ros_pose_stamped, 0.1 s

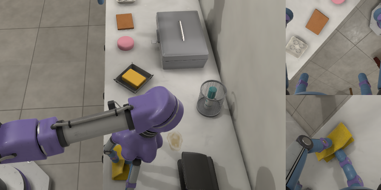R 608 -367 833, -36 10 -93, 89 -26 -37, 15, tips 0 -17 179, 146 0 157, 0 17 178, -143 0 160. L 738 224 1023, 0 0 -100, -36 -93 0, 195, tips 0 110 179, 110 0 179, 0 -110 179, -110 0 179. Camera 536 -744 1650, 20 56 -80, 94 -34 0
right_pose: {position: {x: 0.6083, y: -0.3670, z: 0.8327}, orientation: {x: -0.787, y: -0.587, z: 0.114, w: 0.152}}
right_gripper: {position: 0.0147}
right_thumb: {thumb_x: 0.0000, thumb_y: -0.0172, thumb_z: 0.1789}
right_index: {index_x: 0.1460, index_y: 0.0000, index_z: 0.1575}
right_middle: {middle_x: 0.0000, middle_y: 0.0171, middle_z: 0.1785}
right_ring: {ring_x: -0.1432, ring_y: 0.0000, ring_z: 0.1601}
left_pose: {position: {x: 0.7381, y: 0.2240, z: 1.0231}, orientation: {x: -0.983, y: 0.181, z: 0.000, w: 0.000}}
left_gripper: {position: 0.1954}
left_thumb: {thumb_x: 0.0000, thumb_y: 0.1098, thumb_z: 0.1788}
left_index: {index_x: 0.1099, index_y: 0.0000, index_z: 0.1788}
left_middle: {middle_x: 0.0000, middle_y: -0.1099, middle_z: 0.1788}
left_ring: {ring_x: -0.1099, ring_y: 0.0000, ring_z: 0.1788}

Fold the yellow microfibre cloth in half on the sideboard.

right_pose: {position: {x: 0.6125, y: -0.3675, z: 0.8326}, orientation: {x: -0.788, y: -0.587, z: 0.112, w: 0.148}}
right_gripper: {position: 0.0140}
right_thumb: {thumb_x: 0.0000, thumb_y: -0.0171, thumb_z: 0.1781}
right_index: {index_x: 0.1461, index_y: 0.0000, index_z: 0.1573}
right_middle: {middle_x: 0.0000, middle_y: 0.0178, middle_z: 0.1787}
right_ring: {ring_x: -0.1470, ring_y: 0.0000, ring_z: 0.1565}
left_pose: {position: {x: 0.7382, y: 0.2241, z: 1.0229}, orientation: {x: -0.983, y: 0.182, z: 0.000, w: 0.000}}
